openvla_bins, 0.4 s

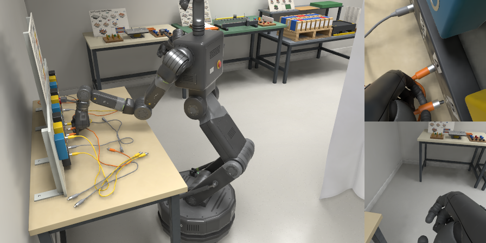R -165 -438 2140, -53 80 29, -23 -46 86, 12, tips 17 28 106, 17 66 108, 6 44 74, -10 40 66, -21 39 60. L -576 41 1674, -57 45 69, -34 -89 30, 1, tips 17 -35 106, 18 -58 109, 7 -45 63, -10 -43 55, -22 -42 51. Base. Camera 880, -2 -88 -48

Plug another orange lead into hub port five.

129 128 128 128 128 128 33 128 128 128 128 128 128 128 128 128 128 128 128 128 128 128 124 129 126 127 124 128 0 128 128 128 128 128 128 128 128 128 128 128 128 128 128 128 128 128 128
